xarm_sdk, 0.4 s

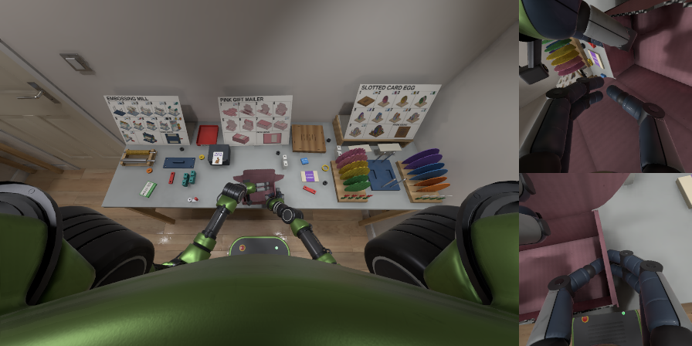R 403 -83 30, 67 -5 -74, -8 -100 0, 1, tips 0 -8 143, 12 9 145, -12 11 144. L 428 -35 106, 32 -82 -47, 36 57 -74, 3, tips 0 10 143, 12 -10 145, -12 -10 145. Base. Head 0 64. Camera 93 0 951, 43 0 -90, 0 -100 0
right.set_servo_cartesian([402.7, -83.4, 30.1, -179.7, -41.9, -4.8])
right.set_gripper_position(6)
right.move_thumb(0.0, -7.9, 142.9)
right.move_index(11.5, 8.9, 145.1)
right.move_middle(-11.5, 11.2, 144.2)
left.set_servo_cartesian([428.3, -35.4, 105.7, -122.4, 28.4, -175.2])
left.set_gripper_position(23)
left.move_thumb(0.0, 10.2, 143.2)
left.move_index(11.5, -10.4, 144.8)
left.move_middle(-11.5, -10.1, 145.0)
base.move(0.0, 0.0, 0.0)
head.move(-0.1, 64.3)

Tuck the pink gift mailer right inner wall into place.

right.set_servo_cartesian([403.2, -83.3, 29.4, -179.7, -41.9, -4.8])
right.set_gripper_position(0)
right.move_thumb(0.0, 3.5, 137.6)
right.move_index(11.5, -4.6, 138.7)
right.move_middle(-11.5, 3.9, 141.2)
left.set_servo_cartesian([434.0, -78.9, 85.7, -120.4, 33.4, -180.8])
left.set_gripper_position(0)
left.move_thumb(0.0, 9.8, 144.5)
left.move_index(11.5, -9.3, 145.6)
left.move_middle(-11.5, -9.2, 145.8)
head.move(0.0, 64.3)
